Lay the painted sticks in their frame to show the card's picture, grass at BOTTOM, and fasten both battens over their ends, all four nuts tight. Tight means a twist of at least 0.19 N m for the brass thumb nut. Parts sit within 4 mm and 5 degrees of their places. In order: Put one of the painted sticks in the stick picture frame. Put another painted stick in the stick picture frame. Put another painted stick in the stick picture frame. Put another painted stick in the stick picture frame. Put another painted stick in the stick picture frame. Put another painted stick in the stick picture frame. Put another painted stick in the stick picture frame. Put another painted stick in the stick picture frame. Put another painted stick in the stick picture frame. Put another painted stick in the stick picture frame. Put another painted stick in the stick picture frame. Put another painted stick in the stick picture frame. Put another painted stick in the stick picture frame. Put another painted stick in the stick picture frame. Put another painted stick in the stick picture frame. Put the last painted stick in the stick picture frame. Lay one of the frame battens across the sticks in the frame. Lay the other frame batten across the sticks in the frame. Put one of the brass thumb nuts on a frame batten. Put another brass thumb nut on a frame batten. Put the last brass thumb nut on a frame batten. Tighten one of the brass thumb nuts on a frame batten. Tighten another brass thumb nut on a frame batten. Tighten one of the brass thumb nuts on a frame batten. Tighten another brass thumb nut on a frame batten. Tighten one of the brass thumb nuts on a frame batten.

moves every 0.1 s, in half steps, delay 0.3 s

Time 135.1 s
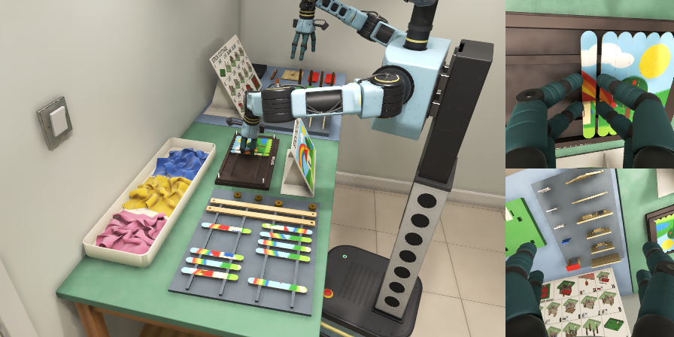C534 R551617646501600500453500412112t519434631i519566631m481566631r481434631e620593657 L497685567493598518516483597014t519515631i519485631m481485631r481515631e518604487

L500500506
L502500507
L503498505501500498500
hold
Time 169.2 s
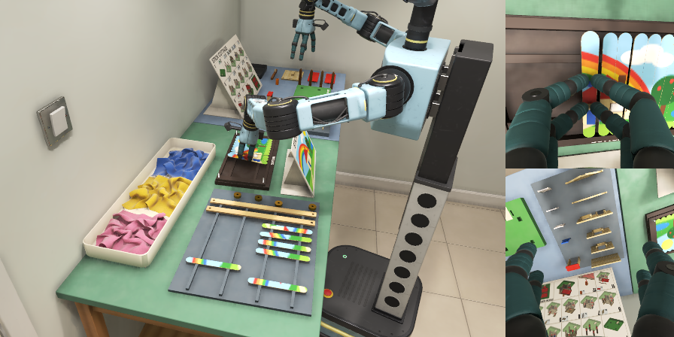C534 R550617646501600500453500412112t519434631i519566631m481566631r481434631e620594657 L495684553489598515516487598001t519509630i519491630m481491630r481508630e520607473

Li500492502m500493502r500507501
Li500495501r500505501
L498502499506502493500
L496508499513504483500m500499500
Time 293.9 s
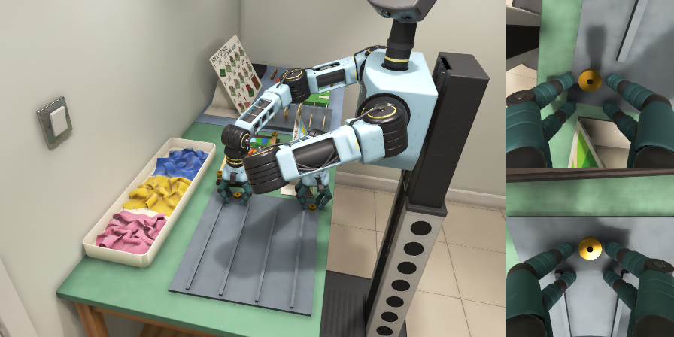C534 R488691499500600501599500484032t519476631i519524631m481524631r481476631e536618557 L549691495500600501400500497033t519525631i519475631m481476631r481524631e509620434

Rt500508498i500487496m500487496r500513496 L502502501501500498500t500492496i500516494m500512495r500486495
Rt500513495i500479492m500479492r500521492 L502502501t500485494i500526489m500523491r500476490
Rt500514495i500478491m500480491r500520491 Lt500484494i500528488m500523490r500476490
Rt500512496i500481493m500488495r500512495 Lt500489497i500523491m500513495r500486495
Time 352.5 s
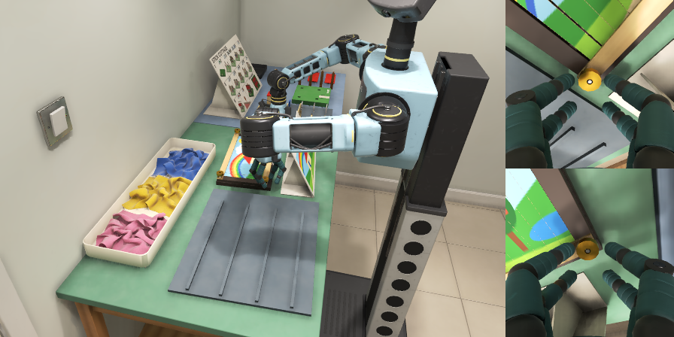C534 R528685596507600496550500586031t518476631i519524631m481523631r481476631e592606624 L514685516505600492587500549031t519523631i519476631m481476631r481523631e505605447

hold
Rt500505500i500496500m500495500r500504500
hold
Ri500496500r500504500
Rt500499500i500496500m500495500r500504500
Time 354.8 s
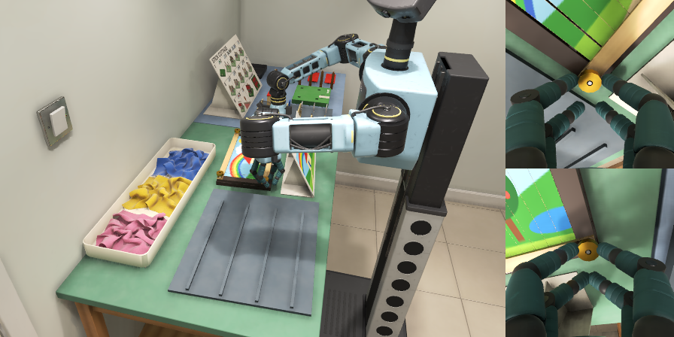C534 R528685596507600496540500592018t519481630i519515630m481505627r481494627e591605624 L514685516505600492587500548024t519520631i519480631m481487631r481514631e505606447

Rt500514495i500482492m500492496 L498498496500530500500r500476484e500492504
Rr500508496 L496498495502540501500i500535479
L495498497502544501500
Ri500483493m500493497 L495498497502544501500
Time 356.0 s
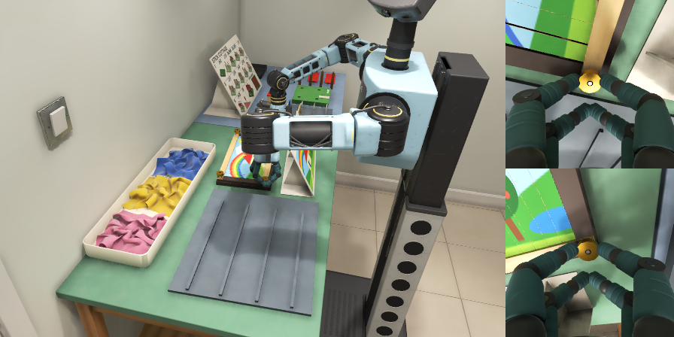C534 R528685596507600496540501592018t518481631i519515630m481505627r481493627e591605624 L512685516501600491600500509017t519517630i519483631m481496627r481506627e505604448

Rm500495497 L492498498502554501500
Rr500505497 L494498494499538502500
Ri500486494m500495498 L498498492499520502500
L500498493
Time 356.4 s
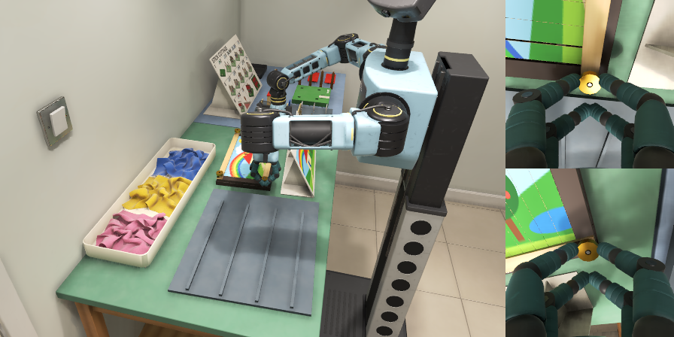C534 R528685596507600496540501592018t518481631i519515630m481505627r481493627e591605624 L512685516499600491599500489016t520516630i519484630m481496627r481506627e505603449

hold
Rt500513495i500485493m500494497r500507497 Lt498479490i501533480m500523485r500477485
L500498493500502500500
L499498495500520500500i501533481m500522485
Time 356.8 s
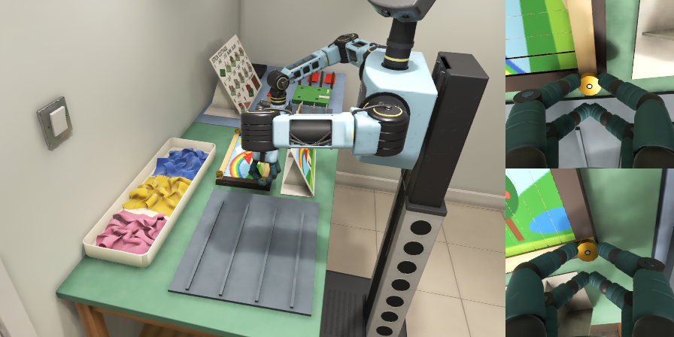C534 R528685596507600496539501592018t518481631i519515630m481505627r481493627e591605624 L511685516497600492596501472015t520515630i519484630m481496627r481506627e505603449

L496498495500540500500i501533481
Rt501515495i500484493m500493496r500508496 L493498496498554499500i501533481r500478486
Rm500492496r500509496 L495498497498554499500i501533481
Rt500516495 L496498495500538500500i501533481
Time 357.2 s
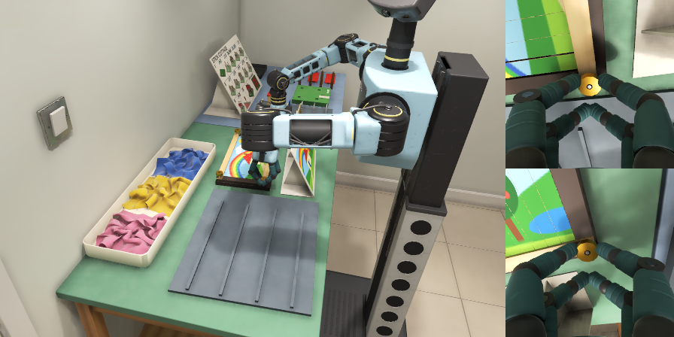C534 R528685596507600496539501592018t518480631i519514630m481505627r481493627e591605624 L511685517496600492594501466015t519515630i519484630m481496627r481506627e505603449

L499498495500520500500i502533481m500522486
Lt499480491i502533481
Li502532481m500521486
Lt499481491i502532482r500479487
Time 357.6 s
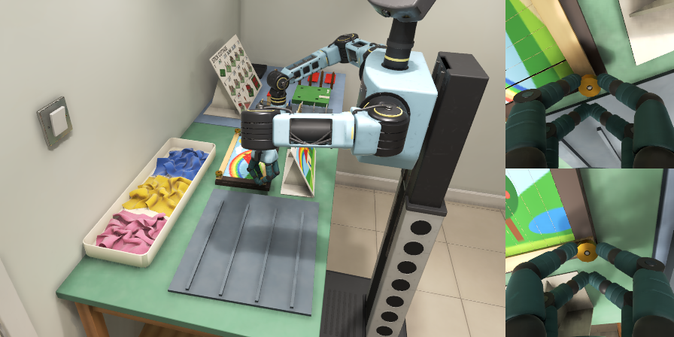C534 R528685596507600496539501592018t519480631i519514630m481505627r481493627e591605624 L510685517495600493582500442015t519515630i519484630m481496627r481506627e505602449

Rt501515495i500486494m500494497r500507497 Lt499486494i501525488m500516491r500484491
Lt499495498i501509497m500506497r500494497
Lt500501500i500499500m500499500r500501500
R502498501 Lt500503500i500497500m500497500r500503500
L500500496t500505500i500496500m500495500r500505500
Rt500514495i500487494m500495497 Lt499508501i500494500m500488502r500511502
Rr500506497 Lt498508501m500486503r500512503
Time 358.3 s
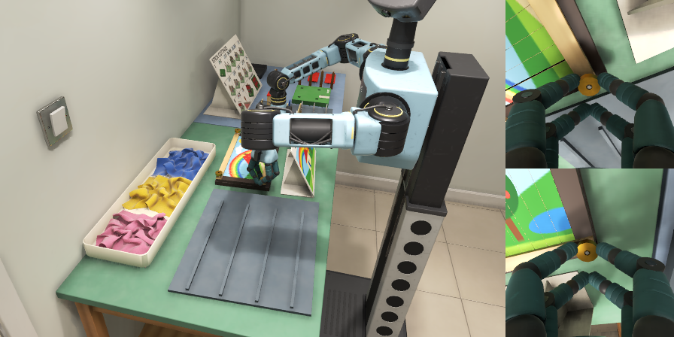C534 R528685596507600496539501592018t519480631i519514630m481505627r481493627e591605624 L510685517494600493580500440018t520516630i519482631m481495627r481507627e505602449

Lt499503501i500498500m500488503r500511503
L503498499500496500500m500492502r500507502
L503494495500472500500t500499500m500495501r500505501
Ri501485494m500494497r500507497 L504492489500444500500
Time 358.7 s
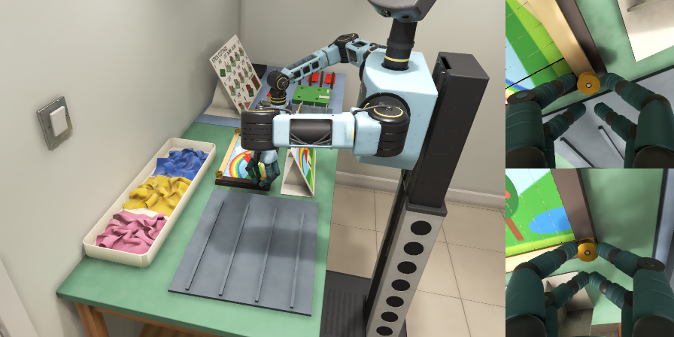C534 R528685596507600496539501592018t519480631i519515630m481505627r481493627e591605624 L509685516494600493580500440031t520523630i519476631m481485629r481515629e505602449

L507494488500424500500
L511500493500424500500
L508504498500448500500
L505506499500474500500
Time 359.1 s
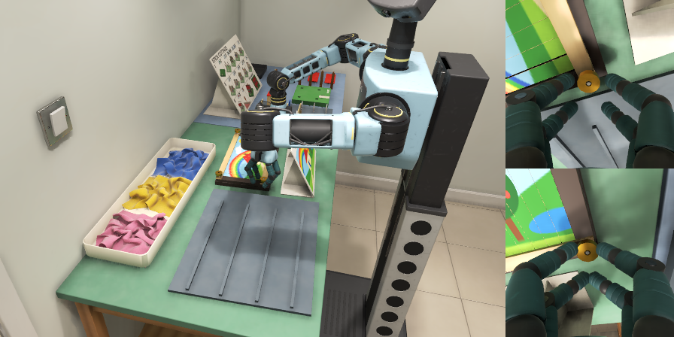C534 R528685596507600496539501592018t519480631i519514630m481505627r481493627e591605624 L510684515496600492588500453032t519524631i519476631m481478631r481523631e505602448

hold
Ri501486494
hold
hold
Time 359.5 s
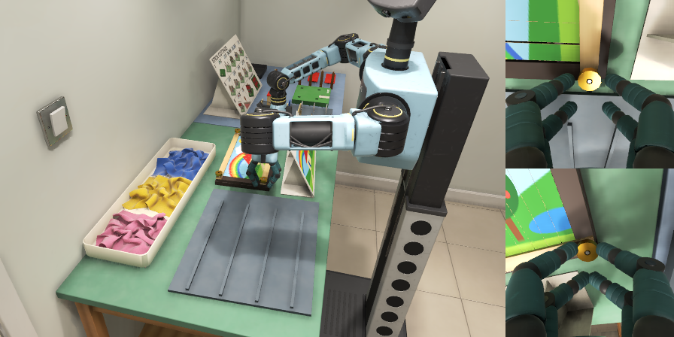C534 R528685596507600496539501592018t519480631i519514630m481505627r481493627e591605624 L511685515499600491599500487032t519524631i519476631m481477631r481523631e505603447

L502498501
Ri501486494 L501496503t500495500i500506500m500505500r500495500
Ri501486494 Lt500496500i500504499m500503500r500497500
Ri501486494 L500498500t500491497i500516495m500515495r500485495
Ri501486494 Lt500496500i500505500m500504500r500496500
Ri502486494 Lt500499501i500499501m500503501r500497501
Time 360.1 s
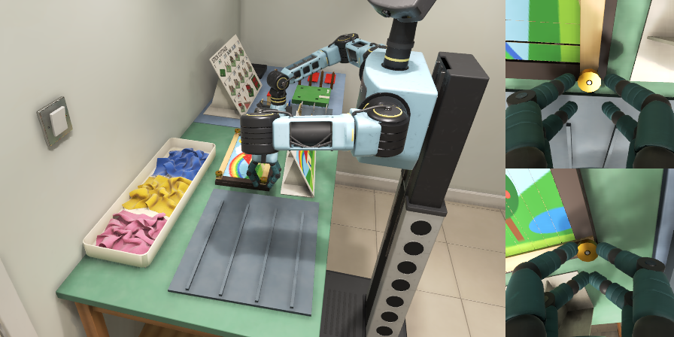C534 R528685596507600496539501592018t519480631i519514630m481505627r481493627e591605624 L511685515499600491599500487027t519522631i519478631m481478631r481522631e505604448

Ri502486494 Lt500502501m500500502r500500502
Ri502486494 Li500498500m500502501r500498501
Ri502486494 Lt500495498i500508497m500506498r500494498
Ri502486494 Lt499484494i500523490m500519491r500481491
Ri502486494 Lt499476489i500534482m500530482r500471482
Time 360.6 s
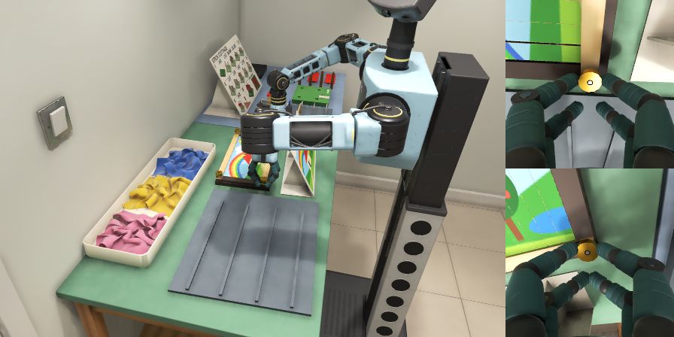C534 R528685596507600496539501592018t519480631i519514630m481505627r481493627e591605624 L511685515499600491599500487023t519520631i519480631m481485631r481515631e505603448

Ri502486494 L503498499500504500500t500476488i500535479m500528481r500472481
Ri502486495 L500498500500516500500t500476488i500535479m500524484r500476484
Ri502486495 L497498498500530500500t500477489r500477485
Ri502486494 L496498500502540501500
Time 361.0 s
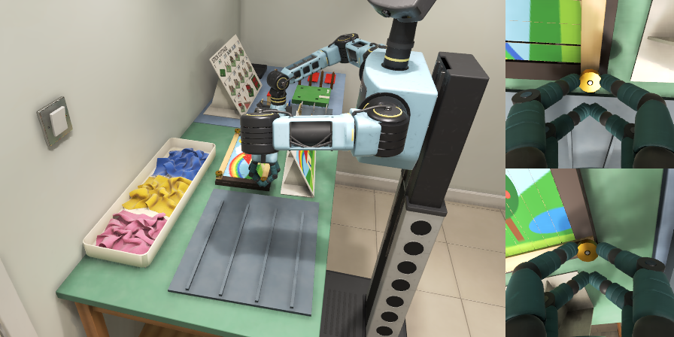C534 R528685596507600496539501592018t519480631i519514630m481505627r481493627e591605624 L511685515499600491599500487018t519517630i519483630m481495627r481505627e505604448

Ri502486494r500506497 L496500500502544501500
Ri502487494 L494500499500546500500
Ri502487495 L494498499499542502500
Ri502487495 L495498497499530502500
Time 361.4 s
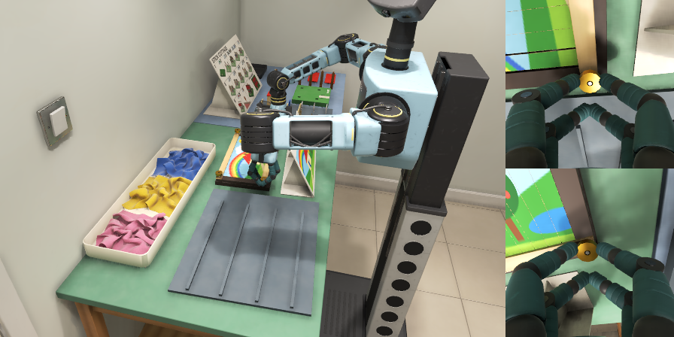C534 R528685596507600496539501592018t519480631i519514630m481505627r481493627e591605624 L510685516497600492595500470017t520516630i519483630m481495627r481505627e505603448

Ri502487495r500507497
Ri502487495
Ri502487494
Ri503487495
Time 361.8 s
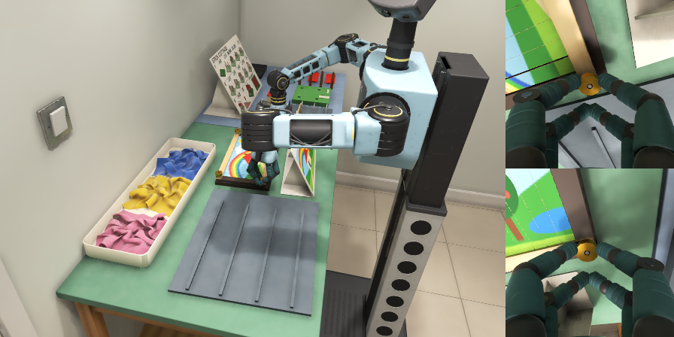C534 R528685596507600496539501592018t519480631i519514630m481505627r481493627e591605624 L510685516495600493586501449016t520516629i519484630m481495627r481505627e505603449

Rt500511496i502490496m500495498r500505497 Lt499483493i500527486m500518489r500482489
Rt500504499i501497499m500498499r500502499 Lt500494498i500510497m500506497r500494497
Rt500499500i500501500m500501500r500499500 Lt500501500i500499500m500499500r500501500
Rt500497500i500503500m500503500r500497500 Lt500503500i500497500m500497500r500503500
Rt500496500i500505500m500505500r500495500 Lt499505500i500495500m500495500r500505500
Lt499506500i500494500m500488502r500511502
Rt500498500 Lt499507501m500487503r500512503
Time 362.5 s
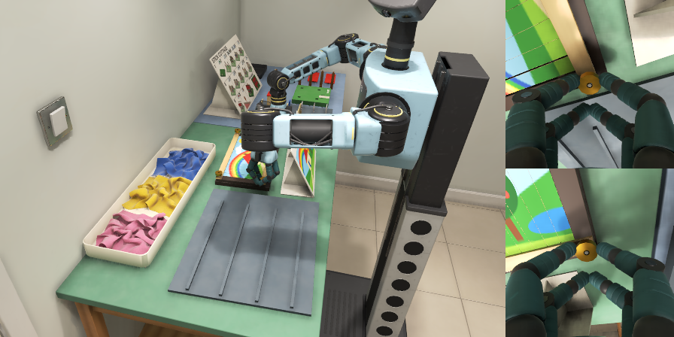C534 R528685596507600496540501592021t519478631i519515630m481506627r481492628e591605624 L509685516495600493585501448019t521517630i519482631m481494627r481507627e505603448

Rt500501500i500504500m500508502r500493502 Lt499502501i500498500m500488503r500511503
R502496497i500504501m500510503r500491503 L502498497m500492502r500508502
R502490497m500510503r500491503 L502490497e499490497
R501484498m500508503r500493502 L500484496r500503501e499486502
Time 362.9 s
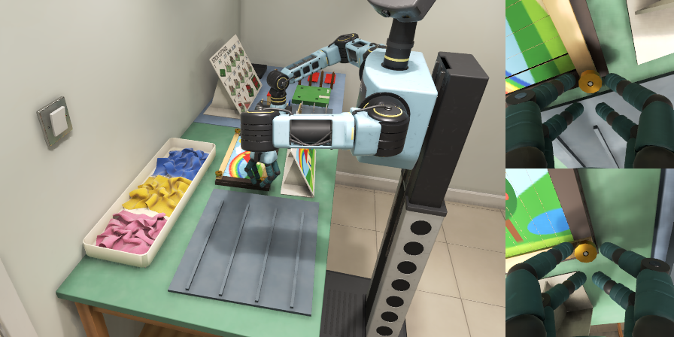C534 R528685596507600496540500592029t519475631i519519630m481511627r481488628e591605624 L509685516495600492585501448032t520524630i519476631m481483629r481517629e505602448

R501482498 L499482497
R498486499i500501500m500503501 L499486497
R496486500m500502500r500498500 L496486500
R492484502 L493486500500498500500
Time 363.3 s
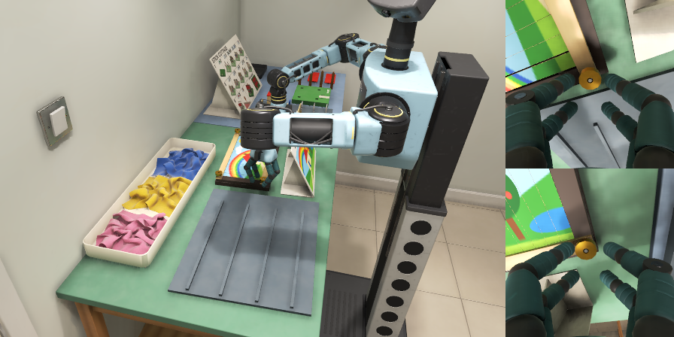C534 R528683596507600497540500592030t519476631i519523631m481521630r481479631e592605624 L509683516495600492585501448031t519523631i519476631m481478631r481522631e505601448

R486482504500496500500 L489482503500486500500
R479480504500488500500 L485478503500468500500
R475482507500480500500 L476480505500444500500
R472484505502472501500 L472482505500420500500
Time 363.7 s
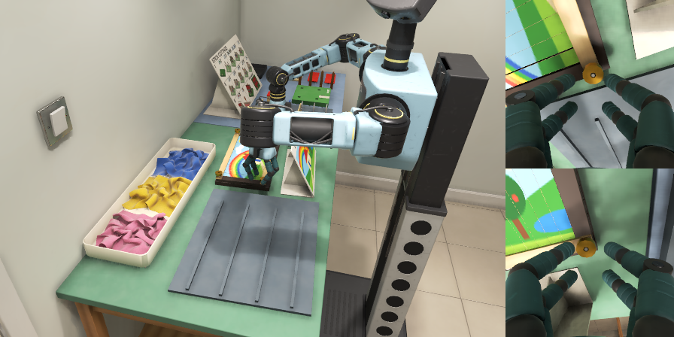C534 R527681597507600496540500592031t519476631i519523631m481523631r481477631e592605624 L508681516495600492586501449031t519523631i519476631m481477631r481523631e505600448

R470488504502464501500 L472486505500396500500
R469488505502458501500 L472488505500380500500
R469488505500454500500 L472490505502370501500
R469488505500454500500 L472490505502368501500
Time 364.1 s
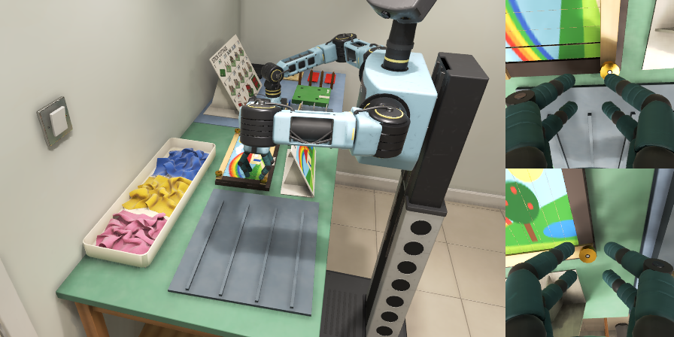C534 R522678598507600498527500596031t519476631i519523631m481523631r481477631e588605624 L503677517498600491599500485031t519523631i519476631m481477631r481523631e505599448

R469490505500454500500 L470492504502366501500
R468492507502454501500 L468492503500366500500
R468496507502452501500 L467494504500366500500e500496500
R468498507500452500500 L470498504500368500500
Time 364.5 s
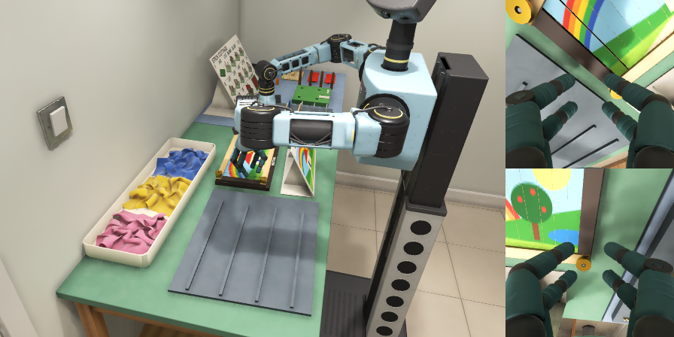C534 R516676600508600500499500600031t519476631i519523631m481523631r481477631e583605623 L498676518506600493579500561031t519523631i519476631m481477631r481523631e505600448

R469498505500454500500 L470500504499368502500
R469500505499454502500 L469500505500368500500
R469498505501454503500 L467498504500366500500
R470500508501454503500 L467500504502366501500
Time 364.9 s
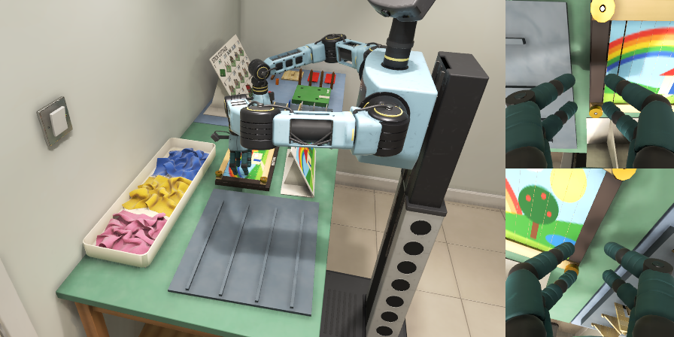C534 R510675601508600502469501595031t519476631i519523631m481523631r481477631e578605621 L491675519510600499506500600031t519523631i519476631m481477631r481523631e505600448

R470500508502454501500 L469500505499366502500
R469502505502454501500 L469502505500366500500
R469502505502454501500 L471502506500366500500
R469504505500452500500 L472504505500366500500
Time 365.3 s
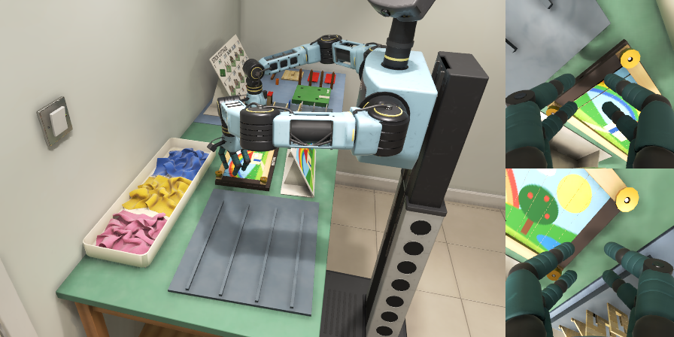C534 R504676603507600504443501582031t519476631i519523631m481523631r481477631e573605619 L485675520507600507430500571031t519523631i519476631m481477631r481523631e505600447

R469504505500452500500 L470506504500366500500e502492517
R469504505500454500500 L472506505500368500500e502492524
R469504505501454503500 L471504506499366502500e505494528
R468504507501454503500 L471504506499366502500
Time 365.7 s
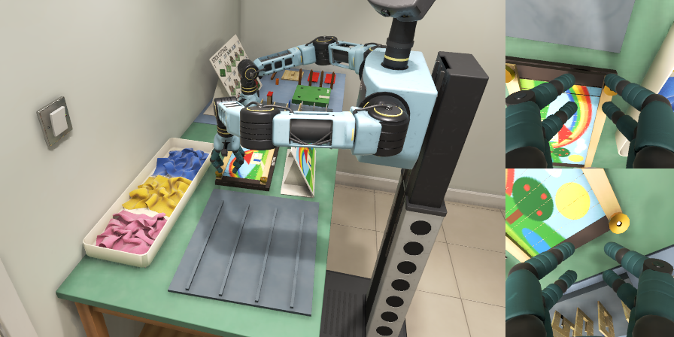C534 R498676605505600506421501561031t519476631i519523631m481523631r481476631e569606617 L480676522500600509400501494031t519523631i519476631m481477631r481523631e505600448

R469504505502454501500 L471504506501368503500
R471504506502454501500 L472506505502372501500
R475504504502460501500 L476506505502388501500
R479502504500468500500 L480506502500408500500
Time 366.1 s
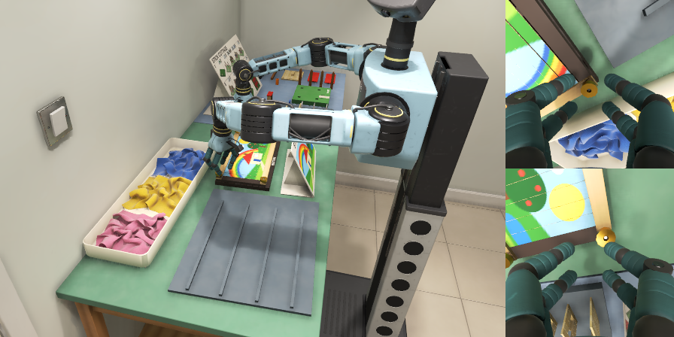C534 R492678606503600507407501536031t519476631i519523631m481523631r481476631e565607614 L474677523493600505438500422031t519523631i519476631m481477631r481523631e505599452

R485502503500478500500 L487502502500434500500
R489500503499486502500 L491500499502458501500
L497500498501478503500
hold
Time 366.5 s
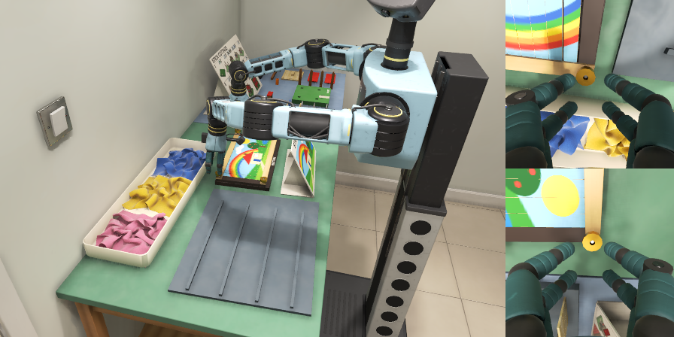C534 R487679608502600508401501513031t519476631i519523631m481523631r481476631e561607611 L470678524491600500501500400031t519523631i519476631m481477631r481523631e507600458

R502498497502500501500
hold
hold
R504508498 L502508501
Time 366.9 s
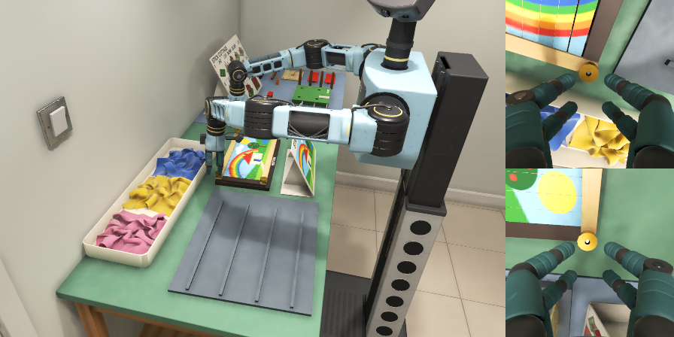C534 R486679608501600507400500508031t519476631i519523631m481523631r481476631e560607611 L469679524491600499515500401031t519523631i519476631m481477631r481523631e507601460

R506518497 L502516501
R508524498 L503522499
R506522497 L502522497
R504514498 L502516497
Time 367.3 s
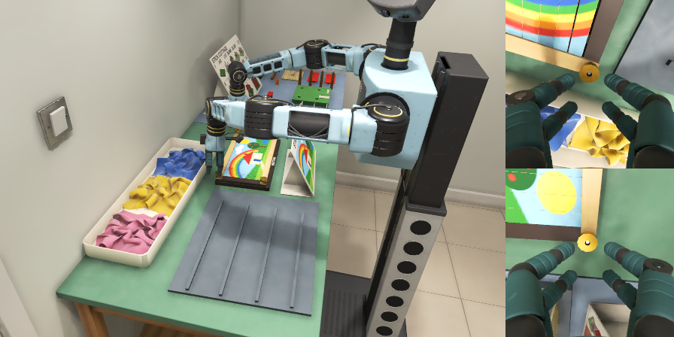C534 R486680608501600508400500508031t519476631i519523631m481523631r481476631e560608611 L469679525491600499515500401031t519523631i519476631m481477631r481523631e507601460

R502508497t500505500i500495500m500496500r500504500 L502510497t500496500i500504500m500504500r500495500
hold
Rt500505500i500495500m500496500 Lt500496500
R503500499t500503500i500496500m500496500r500504500 Lt500496500i500504500m500503500r500497500
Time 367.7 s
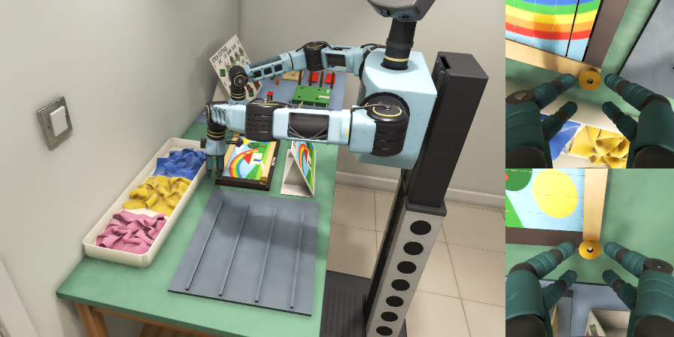C534 R486684608501600508400500508031t519476631i519523631m481523631r481477631e560609610 L469683525491600499515500401031t519523631i519476631m481477631r481523631e508603462

Rt500505498i500493497m500493498r500506498 Lt500498499i500504499m500503499r500496499
Rt500511496i500483494m500485495r500515495 Lt500492497i500512496m500512496r500487495
R504498498500504500500t500514494i500478490m500480491r500520491 L501500498501504498500t500486495i500521492m500520492r500479491
R506498497500526500500t500512496i500480492m500486494r500514494 L502500501500526500500t500486495i500521491m500519492r500481491
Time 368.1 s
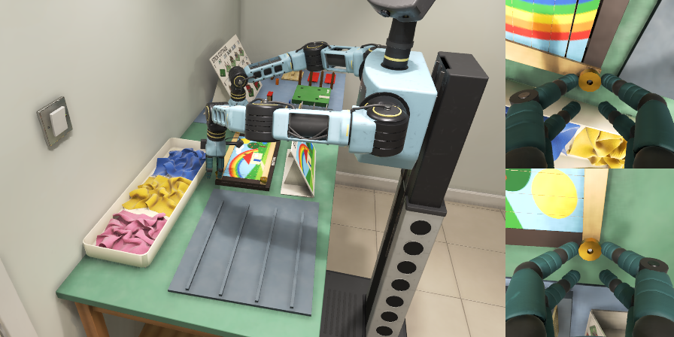C534 R486684608501600508400500508022t519481631i519519631m481519631r481481631e560609610 L469684525490600499515500401022t519519631i519481631m481481631r481518631e508604462

R511498497500556500500i500481493m500493497r500507497 L501498505500552500500t500486495i500521491r500487494
R515498495500590500500t500509497i500484494m500498500r500502500 L506498510500586500500t500488496i500518493m500507497r500494498
R517498491500616500500t500508498i500486496m500500501r500500501 L506498513500610500500t500490497i500515495m500504499r500496499
R517498487500632500500t500506498i500488496m500502501r500498501e493498496 L510498515500624500500t500491498i500513496m500502500r500498500
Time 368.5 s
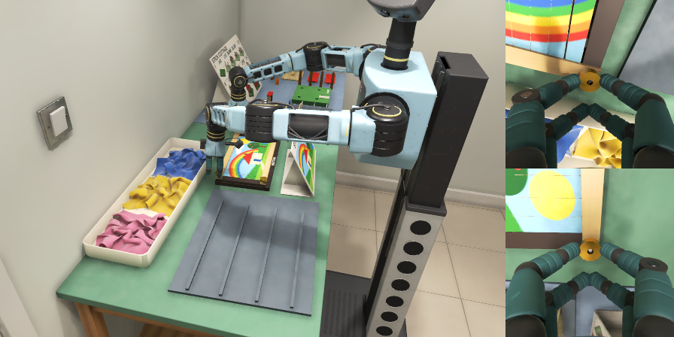C534 R487684608501600507402500517018t519483630i519518631m481506626r481494626e560610610 L469684525491600500505500400018t519517630i519483630m481493626r481505626e508604462

R516498484500638500500i500490497m500503501r500497501 L513498514500630500500t499492498i500511496m500501500r500499500
R511498481500638500500t500504499i500492498m500504502r500496502 L516500512502630501500t499494498i500509497m500499500r500501500
R507498479500638500500i500493498m500505502r500495502 L518500508502630501500t499495498i500507498m500497501r500503501
R503498479500638500500t500504499 L520500505500630500500t500496499i500504499m500495502r500505502
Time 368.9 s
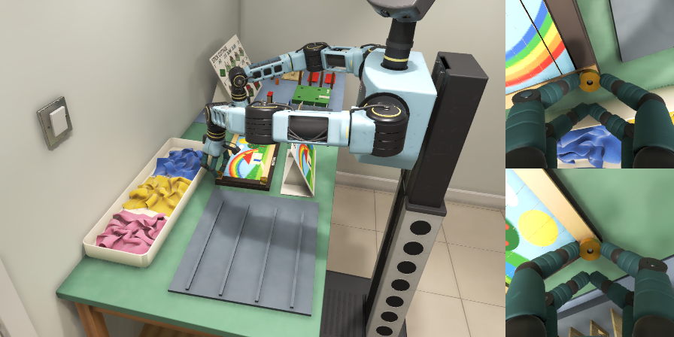C534 R489684606506600505438500578019t519483631i519518631m481507627r481492627e560610610 L469684528493600505441500419019t519517631i519483630m481493627r481506627e508605461

R500498479500638500500t500504499i500494498m500503501r500497501 L521498503500632500500t500497499i500503499m500495502r500505502
R495498481500638500500t500503499 L522498499500632500500i500504498m500497501
R492498482500638500500t500504499 L522500494502632501500t500496499i500505498r500501500
R488500484500638500500 L520500489502630501500i500506498m500501500
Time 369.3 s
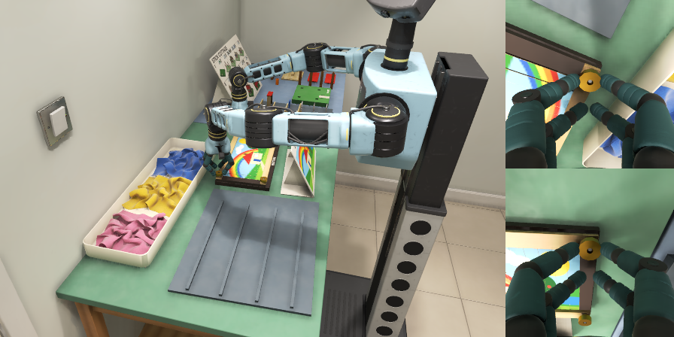C534 R490684602507600498520500598020t519482631i519518631m481512629r481488629e560610610 L472684530499600509401500488020t519518631i519482631m481490629r481509628e508607461

R485500487500638500500t500505499i500493498m500499500r500501500 L516498484500630500500t500495499i500508498m500503499r500497499
R482498492500638500500t500506498m500499499 L515498481500630500500t500494499i500509498
R481498496500638500500 L512498479500630500500t500494498m500503499r500497499
R482500499500638500500 L507500479500630500500i500508498m500501500r500499500
